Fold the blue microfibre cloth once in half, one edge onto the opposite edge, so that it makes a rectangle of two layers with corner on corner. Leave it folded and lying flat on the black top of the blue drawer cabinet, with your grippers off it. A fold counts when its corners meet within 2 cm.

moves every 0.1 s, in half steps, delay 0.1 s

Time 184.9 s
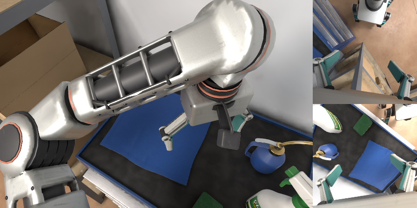C554 R520604302500600500403500477144e445575288 L386610279500600500403500477144e309556247

hold
R501502503500498500500
R508506509503494503500
R516516520506484508500
R529530535510472516500e543474504
R537544552516460522500e564466504
R541554568525448527500e579460503
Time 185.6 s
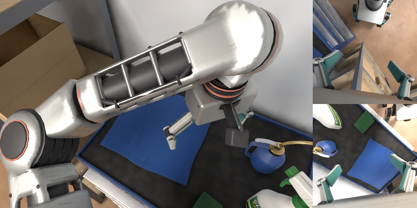C554 R523608306494600503406496467144e451572289 L386610279500600500403500477144e309556247

R539560580535440528500e589458500
R532566570532434523500e580454493
R523568544522436511500e557456487
R516566520511438497500e530462485
R514560509504442487500e510464482
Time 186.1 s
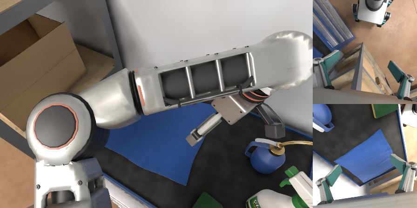C554 R530621318474596512430490429144e466563288 L386610279500600500403500477144e309556247

R514554509504448482500e501468484
R513546513502454482500e499472485
R510536516504462482500e498476487
R507526517503470486500e496482488
R504516514504480489500e496486492
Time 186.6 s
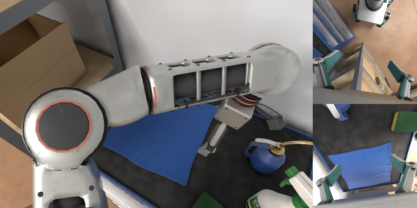C554 R533631320481598506458497409144e467557285 L386610279500600500403500477144e309556248

R501508509502488494500
hold
hold
hold
Re495508503
